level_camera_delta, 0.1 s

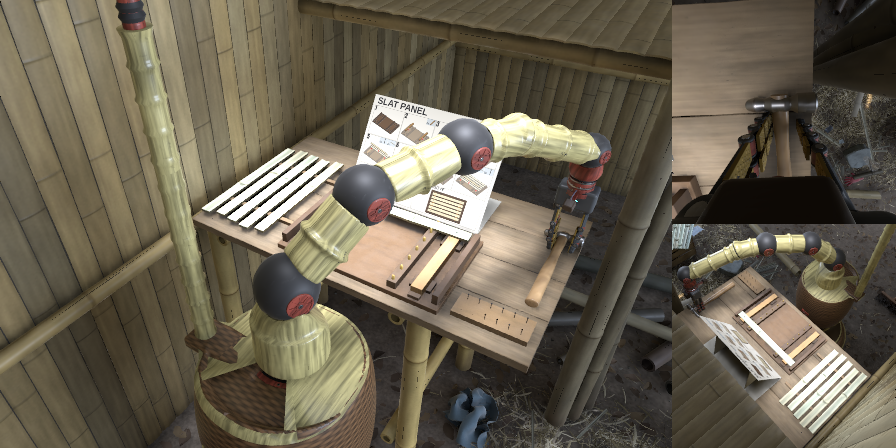R 588 910 1101, -1 100 -1, 83 0 -55, 39. Base. Camera 1713, -1 61 80, 100 2 0

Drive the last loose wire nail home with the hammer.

R500500499500500500461 B500500500
